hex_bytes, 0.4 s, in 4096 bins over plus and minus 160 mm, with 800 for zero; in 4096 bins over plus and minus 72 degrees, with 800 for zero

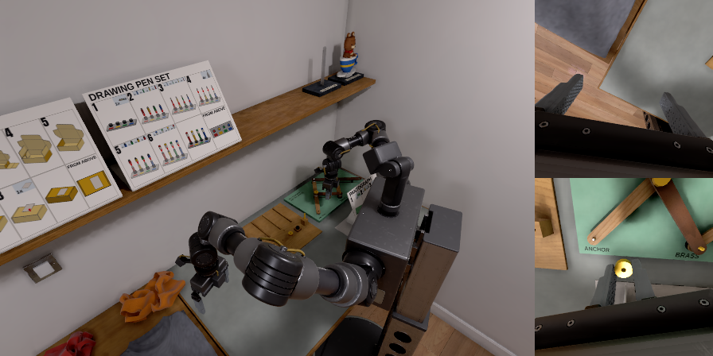R 291 1077 1276, 0 100 0, 49 0 87, 23. L -197 841 545, 0 100 0, 49 0 87, 110. Base. Camera 1201, -2 59 80, 100 4 0

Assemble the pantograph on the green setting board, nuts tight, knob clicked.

734BFE7EB7F4804757FED800800800800800800000800800800
